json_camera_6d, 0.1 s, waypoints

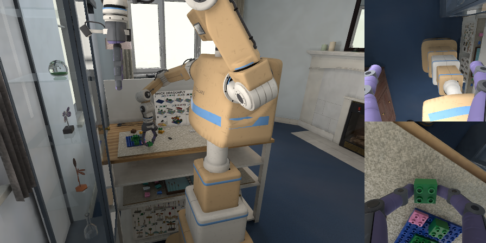R -208 137 1311, 1 93 35, -73 25 -64, 26, tips 0 -22 146, 0 21 146. L -176 -117 582, -4 94 34, -24 -34 91, 126, tips 0 75 146, 0 -74 147. Base. Camera 641, -1 -94 -35
{"right": {"position": [-0.208, 0.137, 1.311], "rotation": [0.682, 0.256, -0.685, -0.731, 0.246, -0.636], "gripper": 0.026, "thumb": [0.000, -0.022, 0.146], "index": [0.000, 0.021, 0.146]}, "left": {"position": [-0.176, -0.117, 0.582], "rotation": [-0.970, 0.050, -0.239, -0.242, -0.342, 0.908], "gripper": 0.126, "thumb": [0.000, 0.075, 0.146], "index": [0.000, -0.074, 0.147]}, "base": [0.000, 0.000, 0.000]}

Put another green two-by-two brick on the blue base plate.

{"right": {"position": [-0.215, 0.102, 1.373], "rotation": [0.560, 0.289, -0.777, -0.829, 0.202, -0.522], "gripper": 0.011, "thumb": [0.000, -0.011, 0.142], "index": [0.000, 0.006, 0.141]}, "left": {"position": [-0.176, -0.117, 0.582], "rotation": [-0.970, 0.050, -0.239, -0.242, -0.342, 0.908], "gripper": 0.126, "thumb": [0.000, 0.075, 0.146], "index": [0.000, -0.074, 0.147]}, "base": [0.000, 0.000, 0.000]}
